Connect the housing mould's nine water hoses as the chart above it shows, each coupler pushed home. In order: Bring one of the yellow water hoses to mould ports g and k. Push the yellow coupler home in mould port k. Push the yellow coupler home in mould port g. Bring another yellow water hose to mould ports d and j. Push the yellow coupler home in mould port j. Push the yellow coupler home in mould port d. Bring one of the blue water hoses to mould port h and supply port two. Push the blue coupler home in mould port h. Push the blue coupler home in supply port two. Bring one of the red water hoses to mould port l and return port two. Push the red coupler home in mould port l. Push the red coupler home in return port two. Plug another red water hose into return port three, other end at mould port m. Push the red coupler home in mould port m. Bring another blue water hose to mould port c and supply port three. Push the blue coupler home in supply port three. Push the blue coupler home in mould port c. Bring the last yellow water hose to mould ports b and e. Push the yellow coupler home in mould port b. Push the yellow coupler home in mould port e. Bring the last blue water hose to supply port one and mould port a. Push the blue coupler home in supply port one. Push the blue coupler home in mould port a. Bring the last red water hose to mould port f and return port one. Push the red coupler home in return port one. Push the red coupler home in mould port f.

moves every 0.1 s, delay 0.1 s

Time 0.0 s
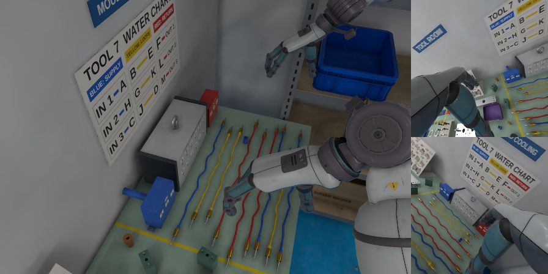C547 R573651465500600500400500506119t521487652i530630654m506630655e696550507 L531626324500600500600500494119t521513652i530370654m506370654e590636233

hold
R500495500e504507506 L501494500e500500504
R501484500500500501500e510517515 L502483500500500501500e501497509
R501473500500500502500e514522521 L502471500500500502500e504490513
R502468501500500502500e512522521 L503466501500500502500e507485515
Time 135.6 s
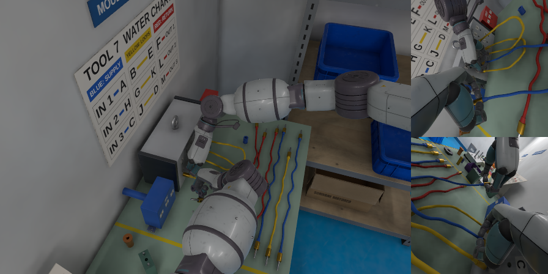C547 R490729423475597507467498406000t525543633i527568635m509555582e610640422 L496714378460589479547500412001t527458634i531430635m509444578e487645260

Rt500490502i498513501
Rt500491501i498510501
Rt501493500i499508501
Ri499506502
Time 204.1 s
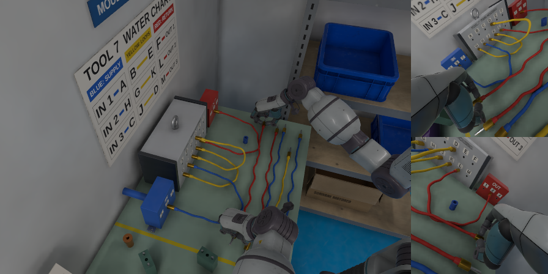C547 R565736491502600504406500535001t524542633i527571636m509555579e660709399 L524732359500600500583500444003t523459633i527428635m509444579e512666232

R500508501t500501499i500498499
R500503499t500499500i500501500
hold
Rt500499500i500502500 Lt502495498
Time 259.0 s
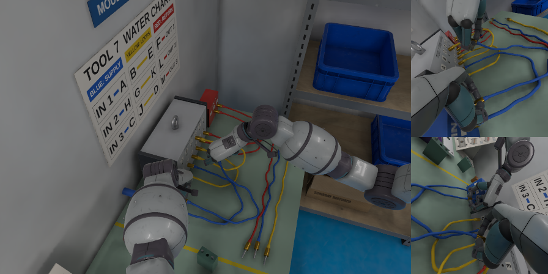C547 R510713423481589542409500459001t528542633i529571635m509556578e643702383 L480731389495598483473482405001t529459634i527431635m508444578e486639268

hold
hold
L501500498
L505500497
L505501497
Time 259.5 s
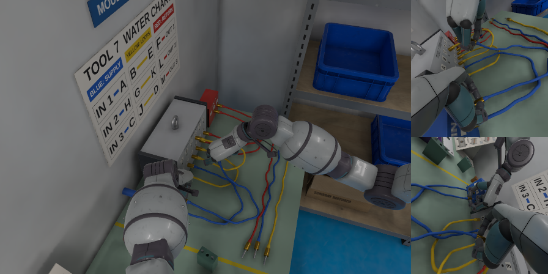C547 R510713423481589542409500459001t528542633i529571635m509556578e643702383 L480731389494598483473482405001t528459634i527430635m508444578e486639268

hold
hold
L501499500
hold
Lt499487495i503515491
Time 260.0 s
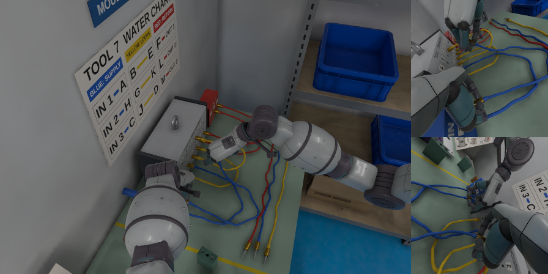C547 R510713423481589542409500459001t528542633i529571635m509556578e643702383 L482731388495598483473482405001t528459633i527430635m508444578e486639267

hold
hold
hold
L501502502
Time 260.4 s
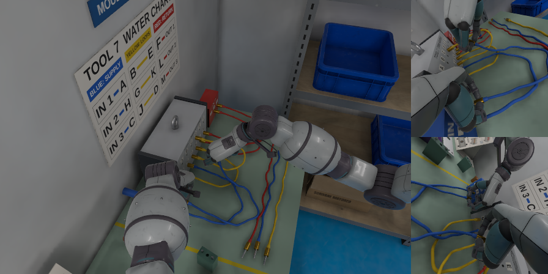C547 R510713423481589542409500459001t528542633i529571635m509556578e643702383 L482731388495598483473482405001t527459634i528430636m508444578e486639267

L501503504
L500503504
L498500502t500485492i502515491e500497503
L496499501e499496502
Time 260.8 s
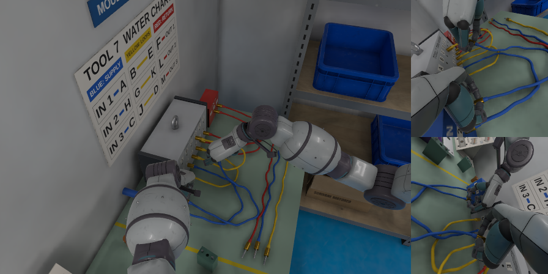C547 R510713423481589542409500459001t528542633i529571635m509556578e643702383 L482732389495598483473482405001t527459634i528430636m508444578e486639268

L495499501
L495500501
R500500500 L495499501
hold
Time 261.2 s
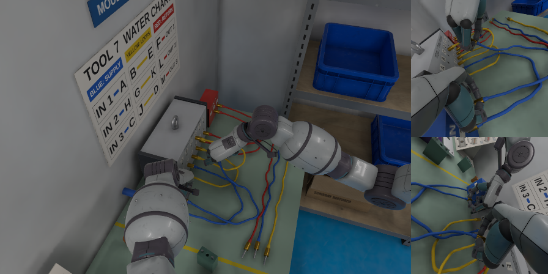C547 R510713423481589542409500459001t528542633i529571635m509556578e643702383 L481732390495598483473482405001t527458633i529430636m508444578e486638269

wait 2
Rt500513493 L496500501
hold
L498500500
L502500499
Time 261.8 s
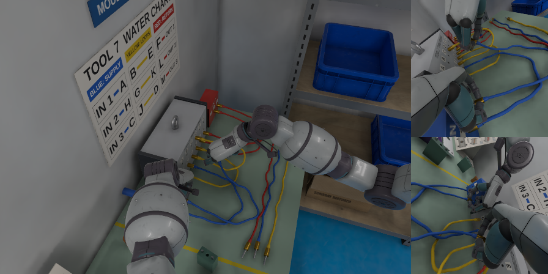C547 R510713423481589542409500459001t527542633i529571635m509556578e643702383 L481731390495598483473482405000t527458633i529430636m508444578e486638269

L504501498
hold
hold
L500499500
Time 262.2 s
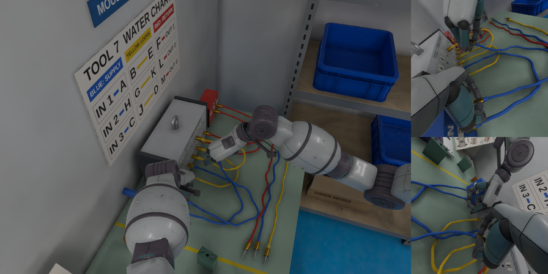C547 R510714423481589542409500459001t527542633i529571635m509556578e643702383 L482732389495598483473482405000t526458633i529430636m508444578e486639268

hold
hold
hold
L500500499499499501500
L500499499498499502500
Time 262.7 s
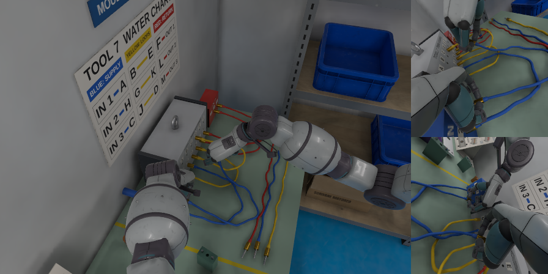C547 R510713423481589542409500459001t527542633i529570635m509556578e643702383 L482732389495598483473482405000t526458633i529430636m508444578e486639268

L500499499498498503500
L500499499498498503500
L501499498498498503500
L501499498498498503500
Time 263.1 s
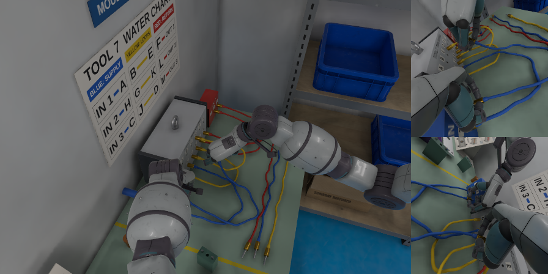C547 R510713423481589542409500459001t527542633i529571635m509556578e643702383 L481731389492598480476479405000t526458633i529430636m508444578e485637269

L500499498498499502500
hold
hold
hold
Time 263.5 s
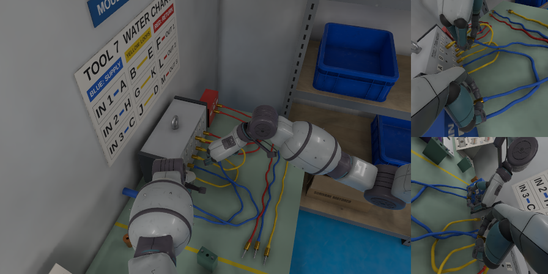C547 R510713423481589542409500459001t527542633i529571635m509556578e643702383 L481731388489597478478476405000t526458633i529430636m508444578e485636269

L500498500
L500497500
hold
L499500501
L498500501
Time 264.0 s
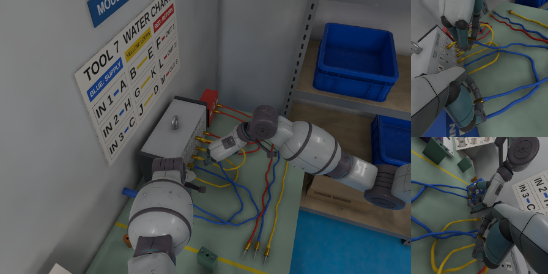C547 R510713423481589542409500459001t527542633i529571636m509556578e643702383 L481730388489597478478476405000t526458633i529430636m508444578e485636269

L496500502
L495499502
L496499502
L497499501
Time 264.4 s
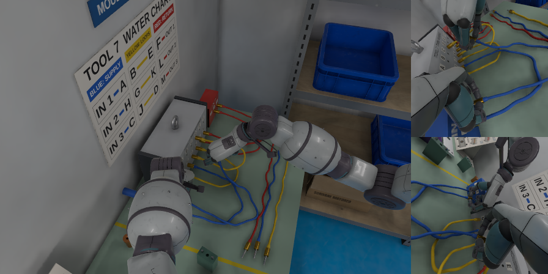C547 R510713423481589542409500459001t527542633i529571636m509556578e643702383 L480730389490597478478476405000t526458633i529430636m508444578e485636270

L498498501500500501500
hold
hold
hold
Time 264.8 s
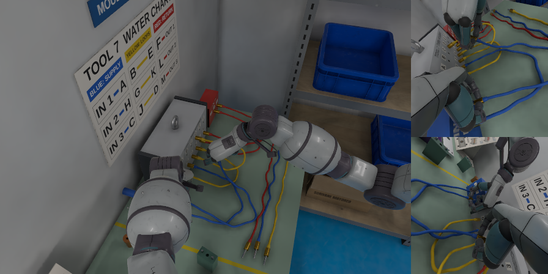C547 R510713423481589542409500459001t527542633i529571636m509556578e643702383 L479730389489597477478476406000t525458633i529430636m508444578e485636270

L498498501505500502500t502486493i501514492
L496496502511500504500t502487494i501513493
L494495501514500506500t502488494e496501475
L495495501514500506500t502491496i502510495
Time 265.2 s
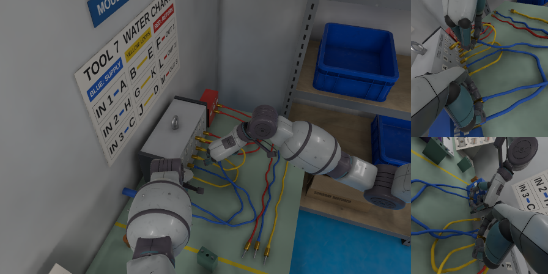C547 R510714423481589541409500459001t527542633i529571636m509556578e643702383 L479730390487598484479481404001t525458634i527430637m508444578e485636267

L497496501509501504500t500497498i500503498
L500499500504501502500t499500500i499500500
L501500500502502501500t499501500i499500499
L503502498501502502500i499499500
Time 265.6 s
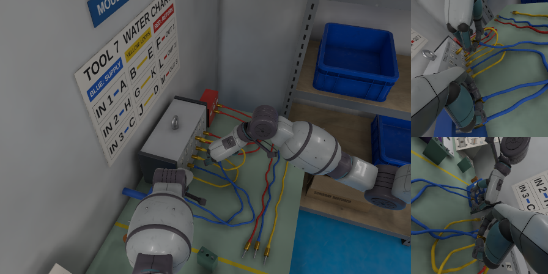C547 R510713422481589542409500459001t527542633i529571636m509556578e643702383 L478728390481598496478492403002t526459634i528429637m508444578e484637260

L508504495501504503500t500501500i500498500
L512503494501506504500t500503500i500496500
L513503494501507504500t500508501i499492499m500501504
L512502495501507504500t499506499i499492498m500500507
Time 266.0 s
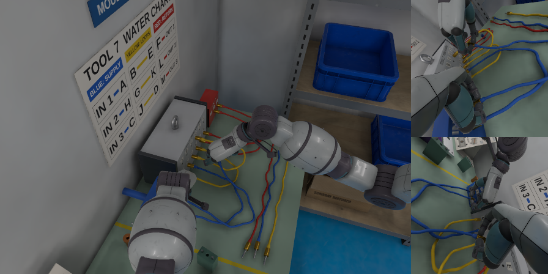C547 R510714423481589541409500459001t527542633i529571636m509556578e643702383 L480729389477597499474493404004t525461634i527427637m508444578e484637258

L507502497t499502499i499495499m500499509
L503501499501502501500t500498499m500500508
L500500500t500497500i500501500m500500506
Lt500499500i500502500m500501505
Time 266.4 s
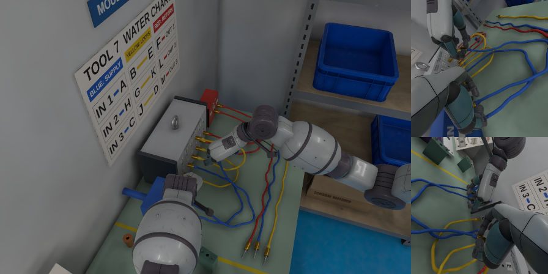C547 R510713423481589542409500459001t527542633i529571636m509556578e643702383 L483730388473596502468493406012t524465633i526420635m508445588e484638256

Lt500496500i501505500
L499500500i501505500
Li501505500m500500501
Lt500497500i501505500
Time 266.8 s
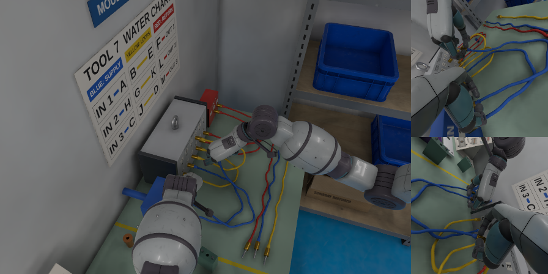C547 R510713423481589542409500459001t527542633i529571636m509556578e643702383 L483730388473596502467493406006t524461633i527424635m508446592e484638256

Li500505500
Lt500497500i500505500
Lt500496500i500505500
Lt499496500i500502500
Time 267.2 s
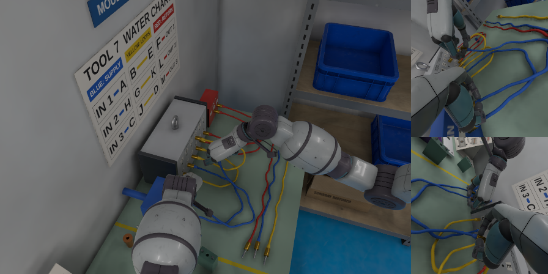C547 R510713423481589542409500459001t527542633i529571636m509556578e643702383 L483730388473596502467493406001t524459633i527430636m508446593e484638256

Lt500500499
Lt500496498i501505498m500500498
Lt501492496i502509495m500501496
Lt501490495i502511494
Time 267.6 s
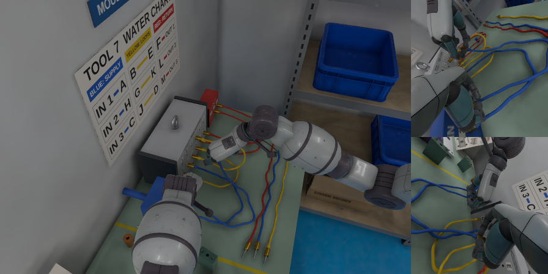C547 R510713423481589542409500459001t527542633i529571636m509556578e643702383 L483730388473596502467493406000t524457633i527432636m509446592e484638256

Lm500500496
L498499501t501490496m500500496
L495499502t501491496i502509495m500500496
L491499503t501492497i502508496m500500496
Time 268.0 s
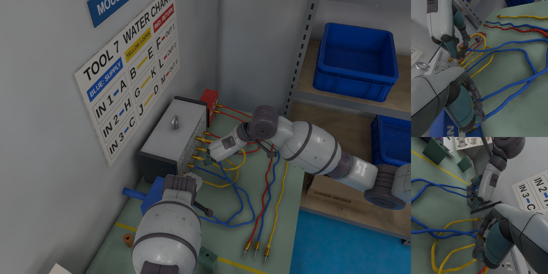C547 R510713423481589542409500459001t527542633i529571636m509556578e643702383 L483730388473596502468493406000t525457633i527432636m509446586e484638257

L488499504t501491496i502509495m500500496
L487500505t500490496m500500496
L486500505i501510495m500500496
L484500505m500499497
